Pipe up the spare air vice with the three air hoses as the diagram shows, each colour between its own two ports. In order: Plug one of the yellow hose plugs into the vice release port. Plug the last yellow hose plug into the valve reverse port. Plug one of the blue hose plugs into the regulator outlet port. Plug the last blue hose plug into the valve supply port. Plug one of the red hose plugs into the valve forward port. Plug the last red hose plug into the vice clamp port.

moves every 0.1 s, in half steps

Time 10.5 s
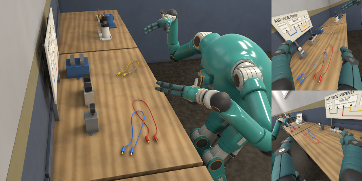C531 R530641653453515413414516549126t500425646i512574647m488574647e571705711 L537649505435516574574536557126t500575645i512426647m488426647e631688461

hold
L498500502496496496500
L495500509491492489500
L488502517482484480500
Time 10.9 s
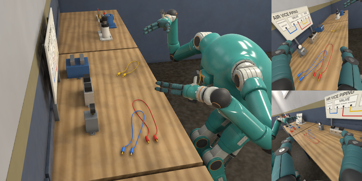C531 R530641653453515413414516549126t500425646i512574647m488574647e571705711 L536649506433523571574534558126t500575645i512426647m488426647e632685460

L482504524475476470500
L479504528471468467500
L475506532473464466500
L471508537479460470500
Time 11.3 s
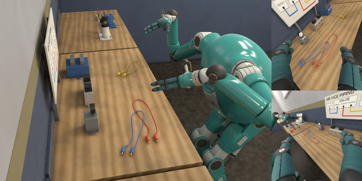C531 R530641653453515413414516549126t500425646i512574647m488574647e571705711 L532650511429549550568530567126t500575645i512426647m488426647e632659455

L466510543485454473500
L464512546492452479500
L464512544495452484500
L469510537497458488500
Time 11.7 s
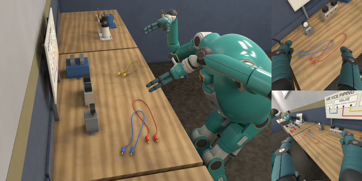C531 R530641653453515413415516549126t500425646i512574647m488574647e571705711 L523654520426565517544527586126t500575645i512426647m488426647e624627461

L477508530499466494500
L486504517500480498500
L495502507500492500500
L498500500
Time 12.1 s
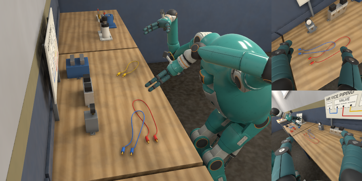C531 R530641653453515413414516549126t500425646i512574647m488574647e571705711 L520654524426567508533526591126t500575645i512426647m488426647e619612469

hold
hold
Re517496512
Re543488532
Re558478543
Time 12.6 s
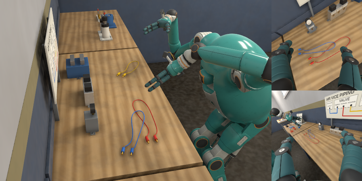C531 R530641653453515413414516549126t500425646i512574647m488574647e575704714 L520654524426567508533526591126t500575645i512426647m488426647e619612469

Re560474543
Re562470540
Re560468537
Re557464533
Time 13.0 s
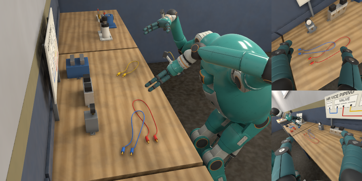C531 R530641653453515413415516549126t500425646i512574647m488574647e588697723 L520654524426566508533526591126t500575645i512426647m488426647e619612469

Re555462531
Re553460527
Re551458525
Re546456522
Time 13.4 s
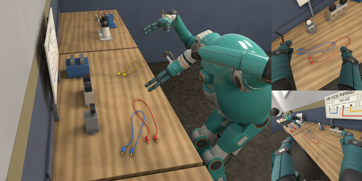C531 R530641653453515413415516549126t500425646i512574647m488574647e600688729 L520654524426566508533526591126t500575645i512426647m488426647e619612469

Re536466515
hold
hold
hold
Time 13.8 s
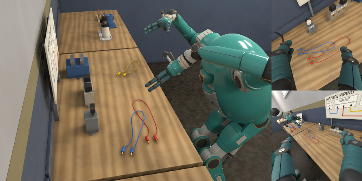C531 R530641653453515413415516549126t500425646i512574647m488574647e604684731 L520654524426567508533526591126t500575645i512426647m488426647e619612469

hold
B501500500
B508503500
B522508500
B536514500
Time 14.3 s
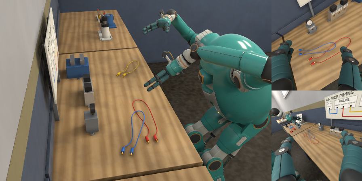C531 R528640652452514413414516549126t500425646i512574647m488574647e601684729 L518654522425566508533527591126t500575645i512426647m488426647e616612467

B547518500
R493502495 B551520500
L500500500 B548519501
B540515501
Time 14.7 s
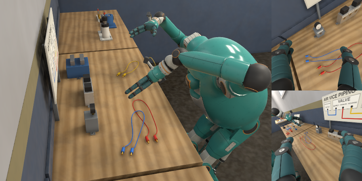C531 R508641639453515413415516549126t500425646i512574647m488574647e582684717 L498655509426567508533526591126t500575645i512426647m488426647e597612455

B528510500
B513505500
hold
hold
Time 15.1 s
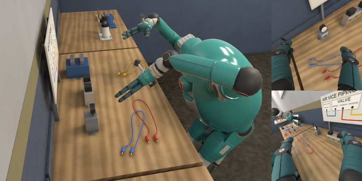C531 R500641634453515413414516549126t500425646i512574647m488574647e575684712 L491655505426567508533526591126t500575645i512426647m488426647e590612450

hold
hold
hold
hold
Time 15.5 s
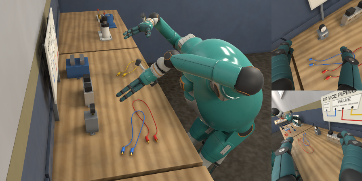C531 R501641635453515413414516549126t500425646i512574647m488574647e575684713 L491654505426567508533526591126t500575645i512426647m488426647e590612451

hold
hold
hold
hold
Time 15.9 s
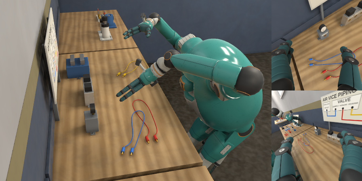C531 R501641635453515413414516549126t500425646i512574647m488574647e575684712 L491654505426567508533526591126t500575645i512426647m488426647e590612451

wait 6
R500500498t500507500i500494500m500494500
Rt500512500i500488500m500488500
R500502498t500511500i500489500m500489500
Rt500509499i500490499m500490499
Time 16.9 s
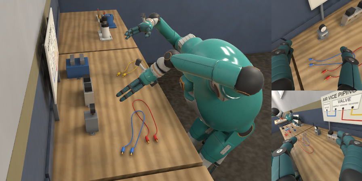C531 R501641634453515413414516549108t500437646i512562647m488562647e575684712 L491654505426567508533526591126t500575645i512426647m488426647e590612450

Rt500507500i500489500m500489500
Rt500506500i500489500m500489500
Rt500506500i500488500m500488500
Rt500506499i500489497m500489497
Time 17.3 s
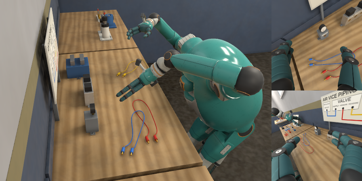C531 R501641634453515413414516549086t500445646i512548647m488548647e575684712 L491654505426567508533526591126t500575645i512426647m488426647e590612450

Rt500507500i500489493m500489493
Rt500508500i500487487m500487487
Rt500509498i500488487m500488487
R498500498502498502500t500509494i500489491m500489491
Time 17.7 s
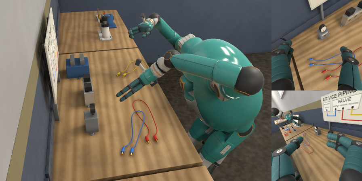C531 R501641634453515413414516549059t500455644i512531633m488531633e575684712 L491654505426567508533526591126t500575645i512426647m488426647e590612450

R497504494502496504500t500509490i500490496m500490496
R495506488505494506500t500511487i500491499m500491499
R495508484507492509500t500511489i500494499m500494499
R494510478509490511500t500509494i500495500m500495500
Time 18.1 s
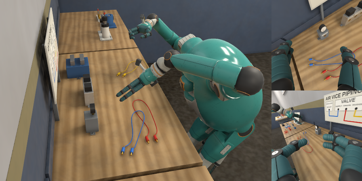C531 R500642632456516411411509545036t500469630i512522631m488522631e572684712 L491654505426567508533526591126t500575645i512426647m488426647e590612451

R492514475511486513500t500506498i500497500m500497500e463504495
R491516471514484517500t500505500e457506494
R491518467514482519500t500505500e457502494
R490520463516480523500i500499499m500499499e457496494
